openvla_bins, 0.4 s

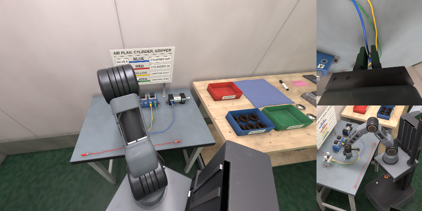R -211 92 807, -6 67 74, -62 56 -55, 13. Base. Head -65 46. Camera 722, 0 -70 -72

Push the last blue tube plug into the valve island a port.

154 106 150 129 168 168 0 128 128 128 128 128
